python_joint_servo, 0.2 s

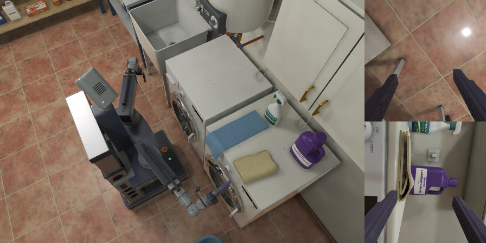R joints 80 25 25 95 -86 -1, 365 -588 903, 99 10 9, -9 -1 100, 80. L joints 60 12 12 0 -90 0, 262 537 644, 0 0 -100, -86 50 0, 80. Torso joints 392. Camera 17 -845 2367, 19 44 -88, 88 -47 -5
right.servo_j([1.392, 0.025, 0.025, 1.659, -1.496, -0.009])
right.gripper.move(0.080)
left.servo_j([1.048, 0.012, 0.012, 0.003, -1.569, -0.004])
left.gripper.move(0.080)
torso.move(0.392)

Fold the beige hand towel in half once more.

finish()
